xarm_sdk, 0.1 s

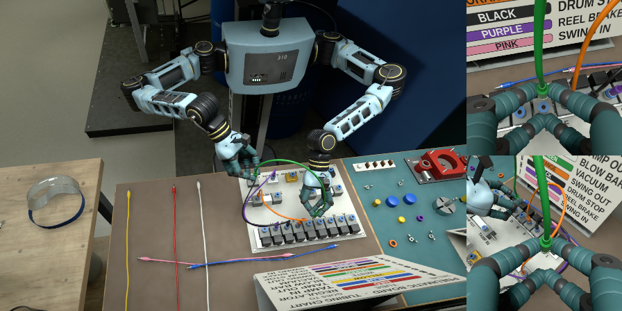R 551 -163 1132, 50 50 -70, 70 -71 0, 5, tips 19 -9 131, 19 12 131, -19 5 130, -19 -4 130. L 630 37 989, 68 -14 -72, -22 -98 -2, 5, tips 18 9 130, 19 -12 130, -19 -4 130, -19 5 130. Base. Camera 933 -291 1786, -56 11 -82, 16 99 3
right.set_servo_cartesian([551.0, -163.1, 1132.2, 179.9, -45.2, 44.8])
right.set_gripper_position(37)
right.move_thumb(18.6, -9.0, 130.6)
right.move_index(18.6, 12.0, 131.2)
right.move_middle(-18.6, 5.1, 130.2)
right.move_ring(-18.6, -4.4, 130.4)
left.set_servo_cartesian([629.7, 36.8, 989.3, -178.4, -43.7, -13.8])
left.set_gripper_position(38)
left.move_thumb(18.4, 9.0, 129.6)
left.move_index(18.6, -12.3, 130.3)
left.move_middle(-18.6, -4.2, 129.9)
left.move_ring(-18.6, 5.3, 130.2)
base.move(0.0, 0.0, 0.0)

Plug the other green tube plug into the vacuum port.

right.set_servo_cartesian([550.8, -162.8, 1132.4, 179.8, -45.2, 45.0])
right.set_gripper_position(0)
right.move_thumb(18.6, 12.7, 119.2)
right.move_index(18.6, -26.5, 102.5)
right.move_middle(-18.6, -26.1, 106.8)
right.move_ring(-18.6, 27.8, 106.0)
left.set_servo_cartesian([629.2, 35.6, 986.7, -178.5, -43.7, -13.7])
left.set_gripper_position(0)
left.move_thumb(18.4, -11.2, 119.2)
left.move_index(18.1, 22.6, 106.9)
left.move_middle(-18.6, 27.6, 106.9)
left.move_ring(-18.6, -26.2, 106.8)
base.move(0.0, 0.2, 0.0)
